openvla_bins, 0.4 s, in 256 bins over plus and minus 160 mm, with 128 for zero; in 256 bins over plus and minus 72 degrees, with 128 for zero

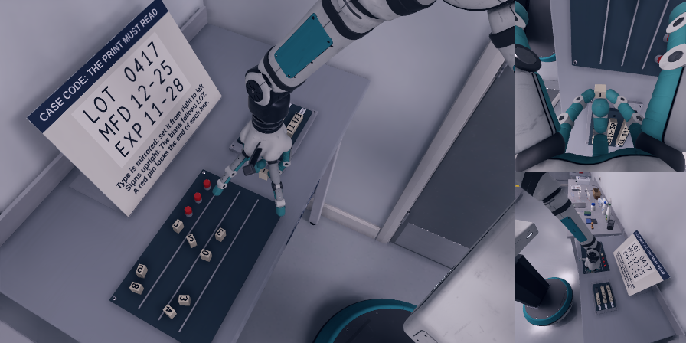R 14 -1 924, -3 62 78, -28 -76 59, 88, tips 0 -119 127, 112 -36 129, 10 14 148, 13 -17 94, -16 -5 148. Base. Camera 849, 0 -55 -83

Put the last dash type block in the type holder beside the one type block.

157 72 168 128 132 134 118 128 128 128 128 128 128 128 128 128 128 128 128 128 128 128 128 128 128
